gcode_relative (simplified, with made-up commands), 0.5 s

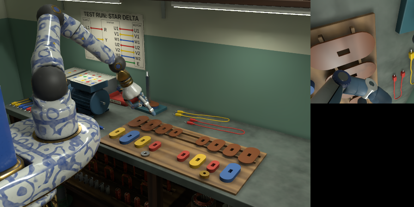R 536 26 64, 29 -25 -93, 71 -59 38, 114, tips 0 27 99, 73 42 145, -73 42 146. Base. Camera -528 -857 693, 73 55 -39, 59 -81 -3

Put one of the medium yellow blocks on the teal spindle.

G91 G1 X-59.2 Y-37.2 Z4.8 A-1.1 B-2.1 C-21.1 S114.1
M100 (thumb) 0.0 -0.3 -0.2
